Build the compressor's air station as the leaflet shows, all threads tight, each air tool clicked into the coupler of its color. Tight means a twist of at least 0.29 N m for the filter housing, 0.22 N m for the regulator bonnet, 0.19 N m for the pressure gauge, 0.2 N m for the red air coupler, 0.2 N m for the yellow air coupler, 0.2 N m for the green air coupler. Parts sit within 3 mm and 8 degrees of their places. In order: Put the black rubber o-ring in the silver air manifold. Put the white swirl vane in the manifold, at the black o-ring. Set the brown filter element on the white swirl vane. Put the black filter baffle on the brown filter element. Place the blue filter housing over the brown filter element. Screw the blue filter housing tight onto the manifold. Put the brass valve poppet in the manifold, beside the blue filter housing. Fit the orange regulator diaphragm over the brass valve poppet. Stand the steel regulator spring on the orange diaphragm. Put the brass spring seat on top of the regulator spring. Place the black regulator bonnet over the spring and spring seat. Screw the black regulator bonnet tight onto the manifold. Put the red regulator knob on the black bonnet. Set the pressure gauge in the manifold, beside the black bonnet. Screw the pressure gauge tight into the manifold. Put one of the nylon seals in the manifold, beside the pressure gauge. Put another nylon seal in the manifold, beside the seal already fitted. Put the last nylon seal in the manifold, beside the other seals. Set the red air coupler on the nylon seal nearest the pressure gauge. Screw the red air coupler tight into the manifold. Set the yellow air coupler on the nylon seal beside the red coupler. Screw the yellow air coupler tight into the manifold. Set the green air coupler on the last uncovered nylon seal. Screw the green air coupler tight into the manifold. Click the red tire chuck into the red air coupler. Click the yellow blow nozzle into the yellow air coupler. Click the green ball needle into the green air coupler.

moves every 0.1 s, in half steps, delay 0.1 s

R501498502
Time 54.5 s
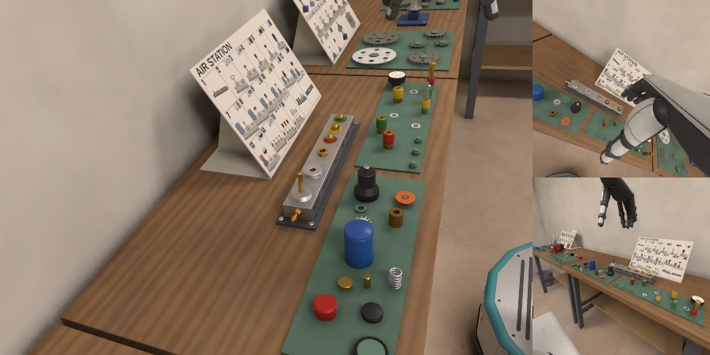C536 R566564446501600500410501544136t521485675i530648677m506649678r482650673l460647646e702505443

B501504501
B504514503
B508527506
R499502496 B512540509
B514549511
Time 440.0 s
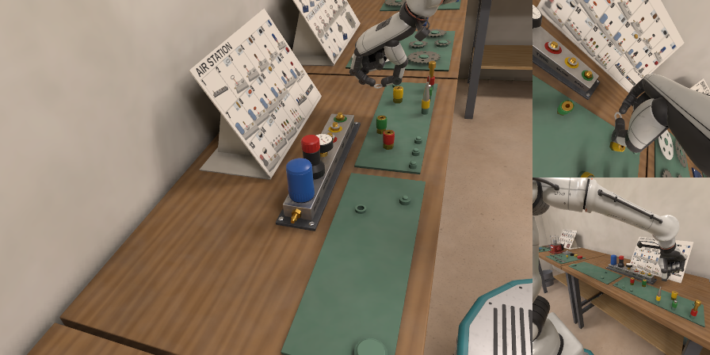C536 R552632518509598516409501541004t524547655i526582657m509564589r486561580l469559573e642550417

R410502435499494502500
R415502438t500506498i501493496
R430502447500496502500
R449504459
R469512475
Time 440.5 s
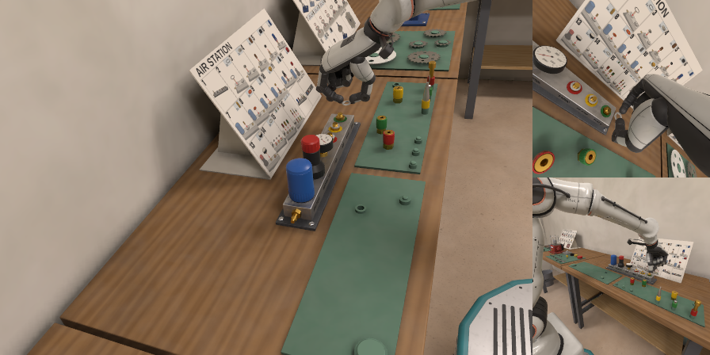C536 R530633502509598516407502537004t524547655i526582657m509564589r486561580l469559573e636551417

R483518488
R495514495
R500504498
hold
hold
R504502499
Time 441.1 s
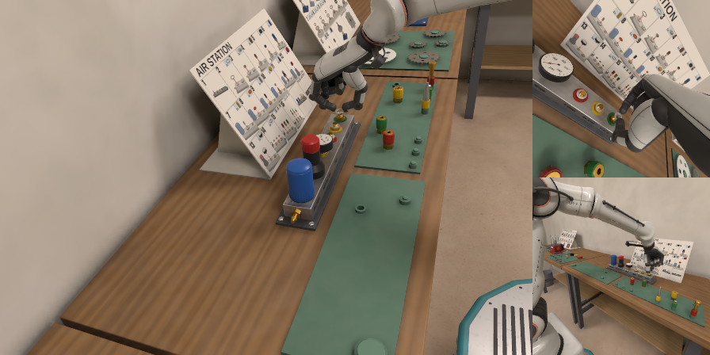C536 R526636499508598516407501537004t524547655i526582657m509564589r486561580l469559573e634552417

R504506499
R504510499
R502510500
R502510500
R502510500
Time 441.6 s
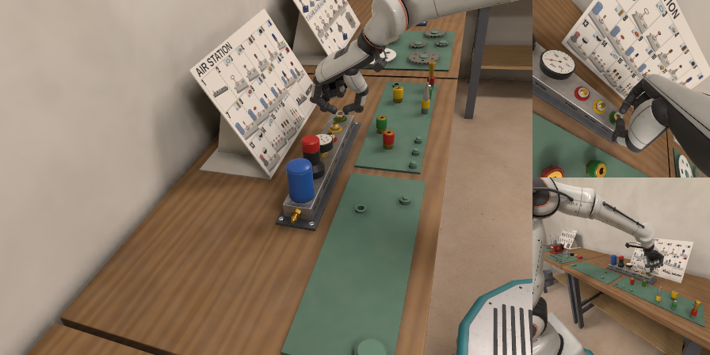C536 R527638499508598516407501537004t524547655i526582657m509564589r486561580l469559573e634552417

hold
hold
Rt502505498i501496498
Rt500502499i500498499
Rt500499500i500501500
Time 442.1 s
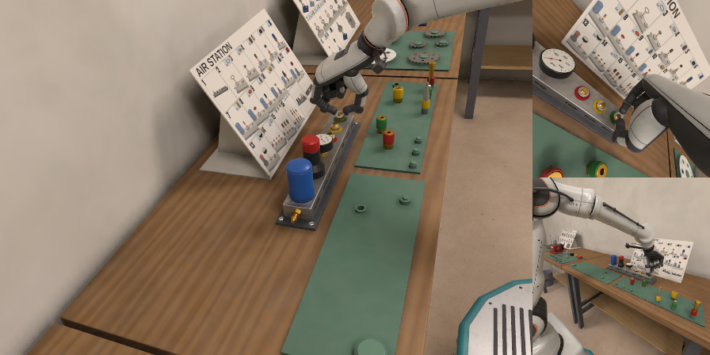C536 R527639499507598516407501537004t523547655i526581656m509564589r486561580l469559573e634552417

Rt500498500
Rt500497500i499502500
Rt500496500i499506500m500499503r500499502l500499502
Rt501494500i499509500m500499508r500496505l501497504
Rt501497500m500499508r500497509l501496506
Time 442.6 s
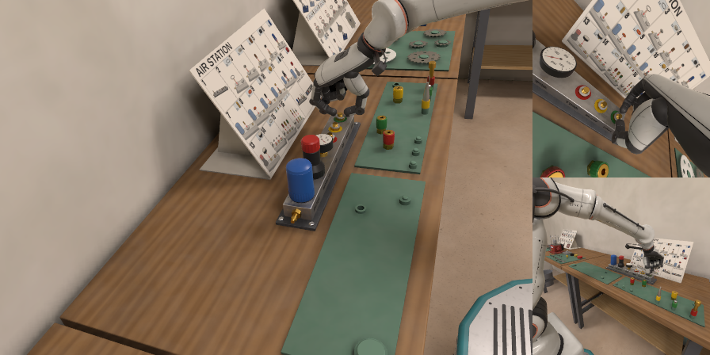C536 R527640499508598516407501537009t523544655i525584656m509564590r486561580l469559573e634552417

Rm500500509r500500506l501498507
Rm500499508r500500504
Rm500499507r500500503l500501504
Rm500500503r500500503l500500503
Rm500500502r500500503
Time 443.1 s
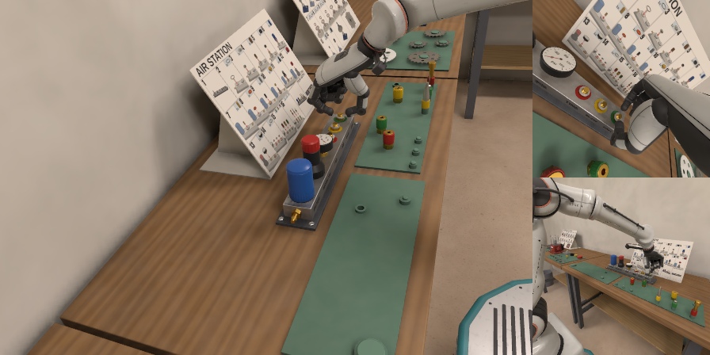C536 R527640499508598516407501537015t524541655i525592656m509562604r486558589l469556582e634552417

Rr500500503l501499502
Rr500499502
R502492500
R502482500
R502470500
R500464500
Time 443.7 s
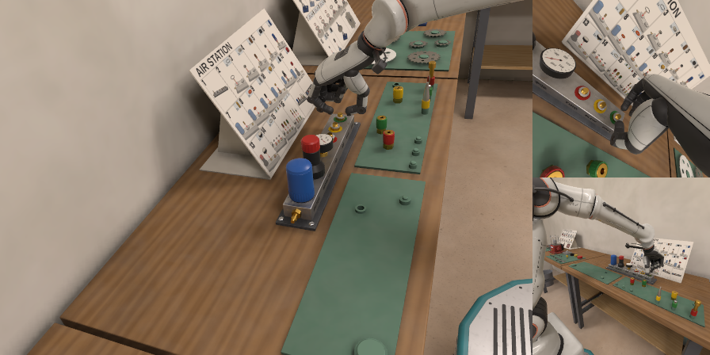C536 R527638499508598516407501537014t524541655i525592656m509562605r486557593l470555585e634552417

R500464500
R501474498
R502484500
hold
R502500500498500500500
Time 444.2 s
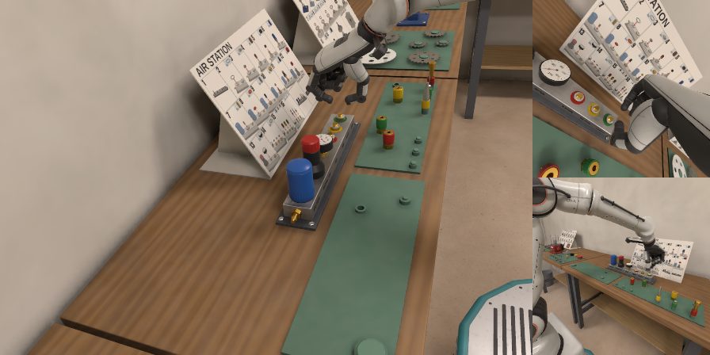C536 R527631499507598516407501537014t524541655i525592656m509562605r486557593l470555585e635551416

hold
hold
hold
Rt501496505i499506508m499500506
Rt500482517i497523519m498505529
Rt501466522i504542521m497535560
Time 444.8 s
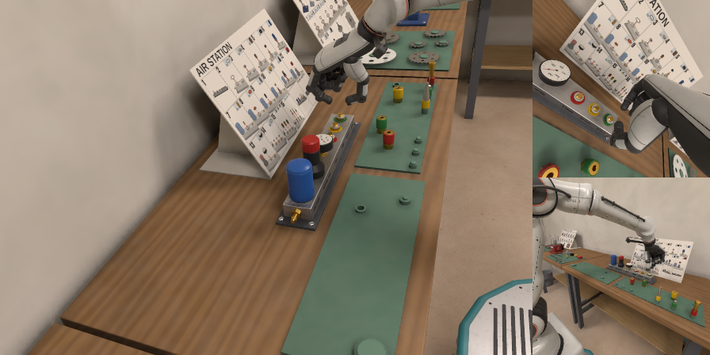C536 R527631499507599515407501537019t524538658i524596662m509561610r486557593l470555585e635551416

Rt500458515i507541511m498568562
Rt499464504i506527501m500578538
Rt497480498i506509499m503551510
Rt497490498i505506499m503524500
hold
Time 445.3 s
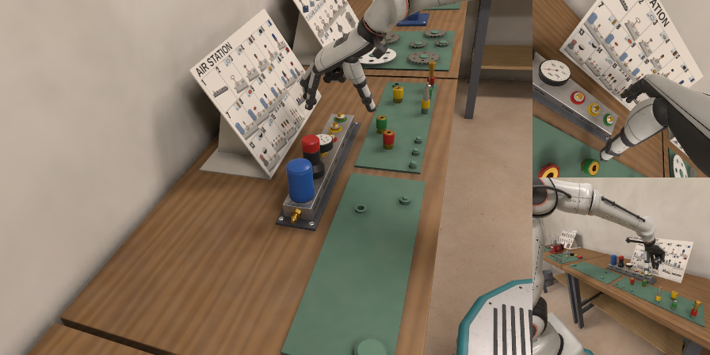C536 R527631499507599515407501537136t523487676i532645678m508644678r486557593l470555585e635551416

Ri501503499
R502496500t500505502i500497501m500497500
R503484497500498500500t500511502i500492501m500491500
R507472494500496500500t500515501i500488500m500489500
R513472487498490500500t500511500i500491499m500489500
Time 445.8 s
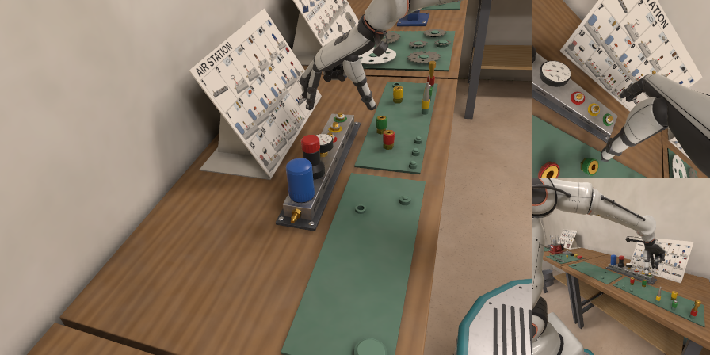C536 R527629499507599515407501536129t521491677i534640679m509643678r486557593l470555585e635551416

R523484478496482501500i500492499m500489500
R536496469494476501500i500489500m500489500
R544500461492470500500t500501498i500487500m500488500
R545502456490466500500t500508500i500488500m500488500
R547504456487466499500t500512500i500488500m500488500
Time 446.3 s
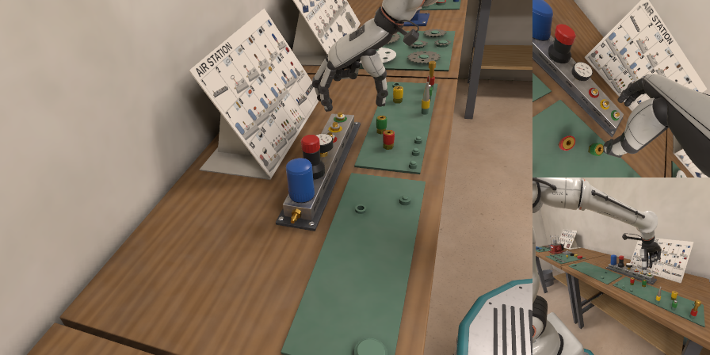C536 R535627490504599513401502515100t521502677i534622678m509624678r486557593l470555585e641550412

R549506455487466499500t500511500i500488500m500488500
R547506456489464498500t500510500i500488500m500488500
R545504456489466498500t500510500i500488500m500487500
R543504459489468498500t500511500i500489500m500487500
R537504464489472498500t500510500i500495500m500494500
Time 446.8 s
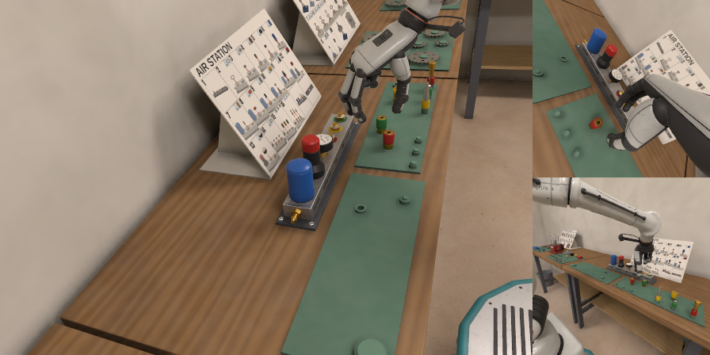C536 R547628478500600505402501482063t521519677i534603678m509604678r486557593l470555585e646549409

R528506473491478496500t500511500i500496500m500495500
R519514483493488496500t500511500
R512522491495494497500t500501499i500497499m500497499l500500499
R505516497t500505498i500496499m500496498r500500497l500501497
R502506500t500500499i500501500m500500499r499500500l500501500
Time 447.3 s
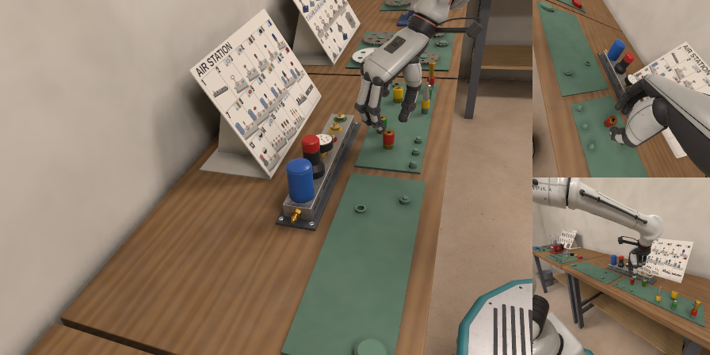C536 R553631472500600501405501468043t521532676i533596677m509596678r486557593l470555584e647549409

Rt500506500i500499500m500499500r499500500l501500500
Rt501510500i500497500m500497500r500501497l501501497
Rt501514498i499494499m500494499r500500496
R500508498t500498501i500503501m500503501r500500502l500500502
R500518498r500500503
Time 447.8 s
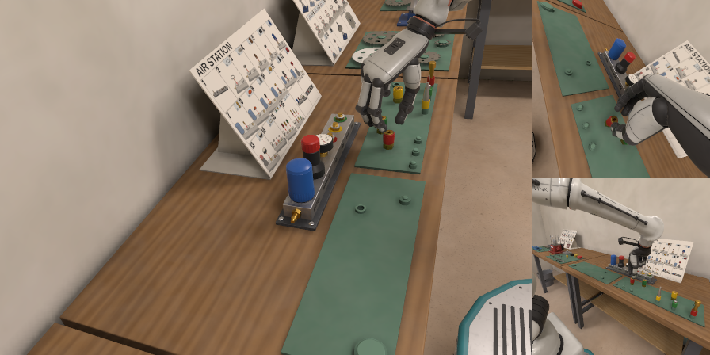C536 R553632472501600500405501468025t522545675i533591677m509591676r486557589l470557581e646549409

R501528498r500500503l500500503
R502528500r500500501l500500501
R500522500
R500514500
R502508500
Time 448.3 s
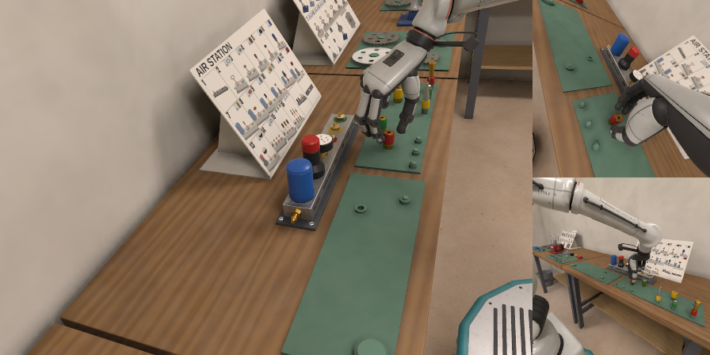C536 R552638472501600500405501468040t522536677i534597678m509597678r486557593l469556585e646549410

hold
hold
hold
Rt500506500i500494500m500495500
hold
Rt500506500i500494500m500495500
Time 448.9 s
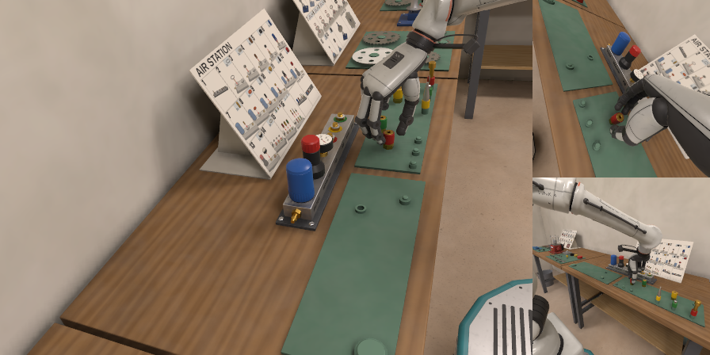C536 R553639472501600500405501468034t522539677i534594678m509595678r486557593l469556585e645549410

Rt500505500i500494500m500495500
Ri500494500m500495500
Rt500504500i500494500m500495500
Rt499505500i500493500m500495500
Rt499500500i500499500m500495500
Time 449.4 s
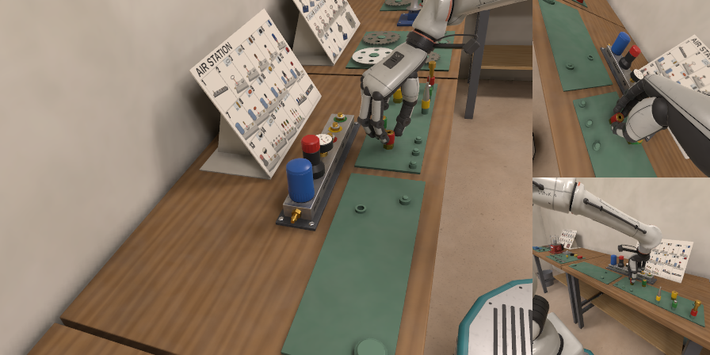C536 R553639472501600500405501468020t522545677i534586679m509587678r486557593l469556585e646549410

Rt500503499i499497499m500499499
Rt501510497i499495498m500497498r500500498l501500498
Rt502513497i499493498m500496498r500500496l501501496
Rr500500496
Ri499493498m500495498r500500496l501501496
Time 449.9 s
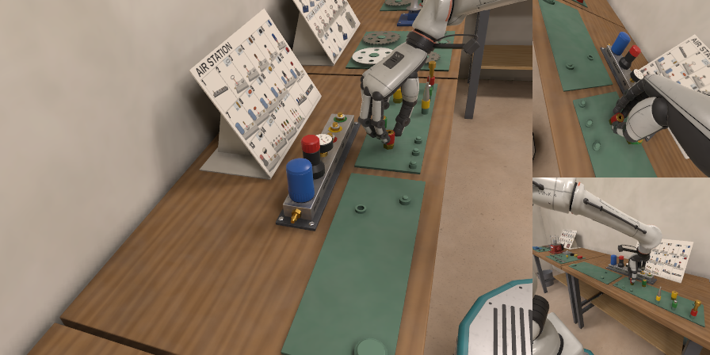C536 R553639472501600500405501468017t521547677i534584679m509586678r486557591l470556582e646549410

Rr500500496l501501497
Rr500501496l501501497
Rr500501496l500501497
R500494500
R500484500r500501496l500501497
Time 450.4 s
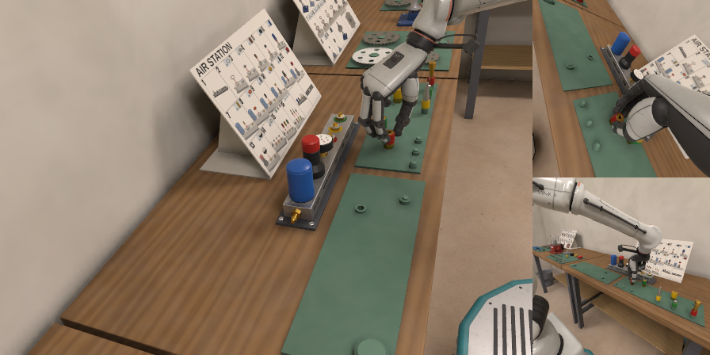C536 R553639472501600500405501468017t521547677i534584679m509586678r486558585l470558577e646549410

R502474500
R502468500r499501497l500501497
R502474500t502512497r499502498
R500486500t502514496i498492498m499494498l500500498
Rt502515495i498491497m499493497r500502499
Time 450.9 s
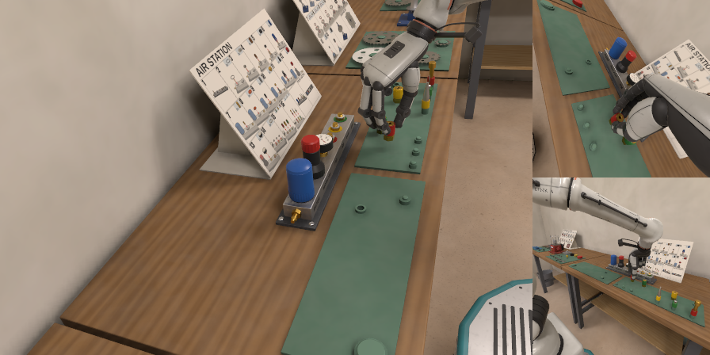C536 R553633472501600500405501468017t521547677i534584679m509586678r486560580l469559573e646549409

Rt502516495
hold
R500494500500498500500
R496484499500494500500
R485480499500488500500
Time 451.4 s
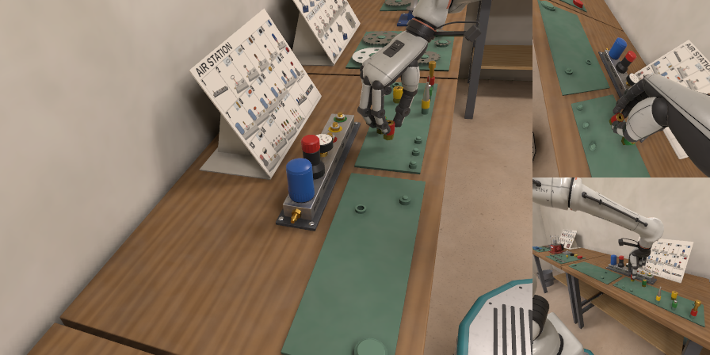C536 R552632472501600500406501467016t521547677i534584679m509585678r486561580l469559572e646549409

R476482502500482500500
R467488502498476500500
R457484502498470500500
R453482503500466500500
R451482502500462500500
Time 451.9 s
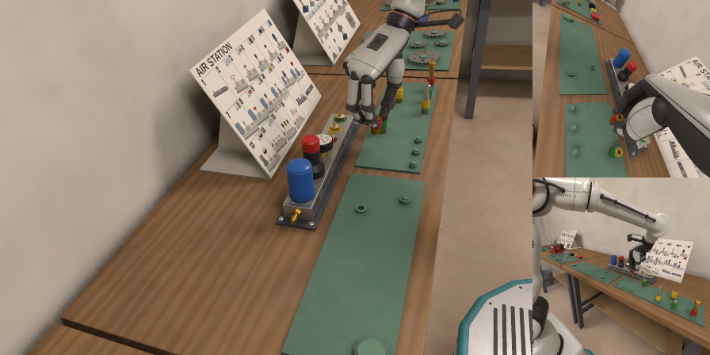C536 R544628472501600500415501447016t521547676i534584679m509585678r486561580l469559572e639551417

R451484502500462500500
R451484502498464500500
R453482501498464500500
R451480502500464500500
R451480502500464500500
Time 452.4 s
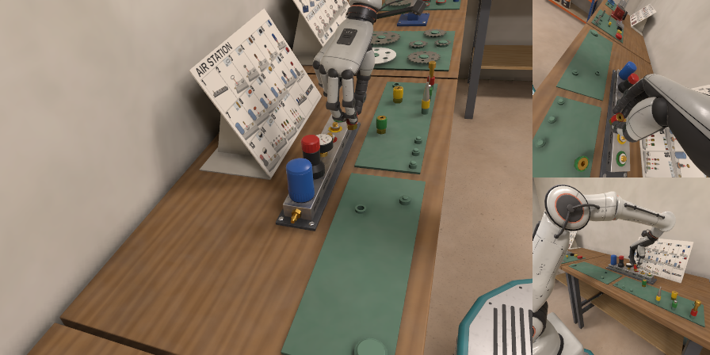C536 R530623473501600501439501421016t521547676i534584679m509585678r486561580l469559572e623559431

R453482501500466500500
R461490501500470500500
R469498499498476500500
R479512499498484500500
R492526500500492500500
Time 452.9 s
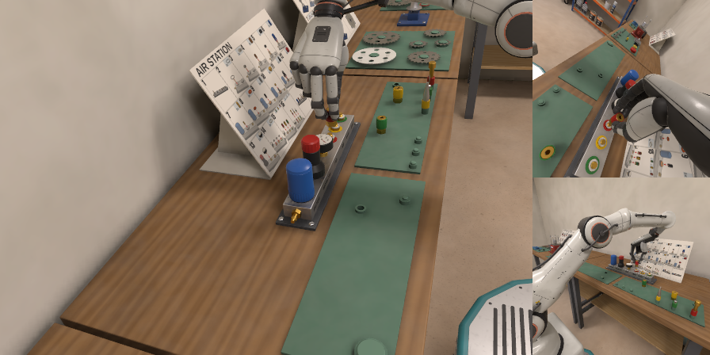C536 R519621473500600500464500407016t521547676i534584679m509585678r486561580l469559572e606572441

R500524500
hold
R501500498
hold
hold
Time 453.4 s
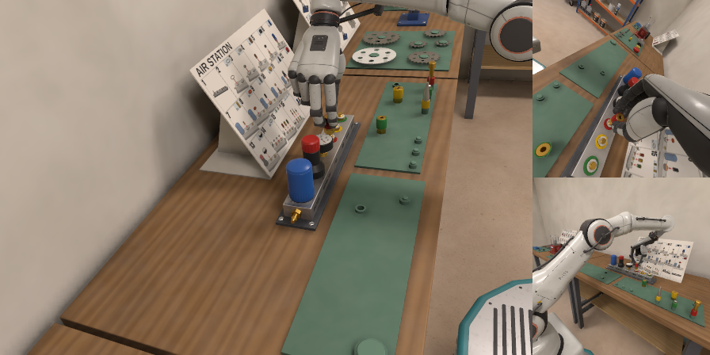C536 R519625473500600501466501406016t521547676i534584679m509585678r486561580l469559572e604574442

R502500501
R502504501
R502508501
R502510500
hold
hold
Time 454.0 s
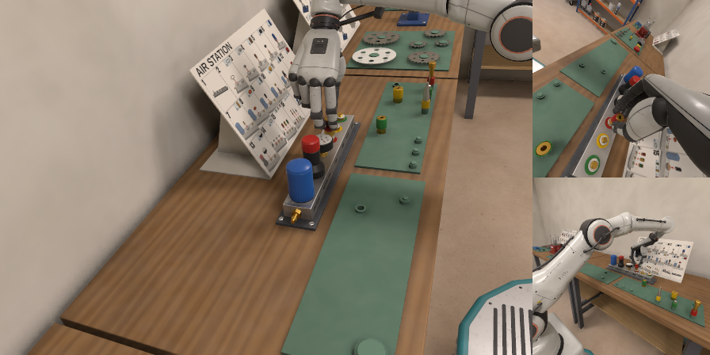C536 R519627474500600501465501406016t521547677i534583678m509585678r486561580l469559572e604574442

hold
R501502498500528500500t503514496m500495498
R501502498500556500500
R501500498500568500500t503513497i498492498
R502500500500576502500i498493498
